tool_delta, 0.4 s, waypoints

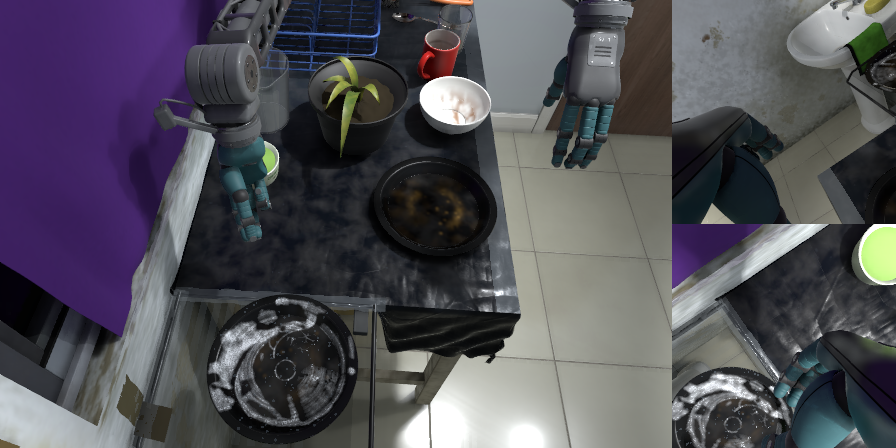R -120 594 385, 24 56 -79, -16 83 54, 36, tips 15 21 125, 24 72 125, 6 72 125, -10 40 66. L 314 498 499, 0 100 0, 9 0 100, 96, tips 15 12 123, 21 -106 124, 4 -106 125, -13 -107 122. Camera 777, 0 83 56, 100 -1 0

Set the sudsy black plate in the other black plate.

R501580554500500500499t500500499i500500501m500500500r500500500 L500500499500500500500
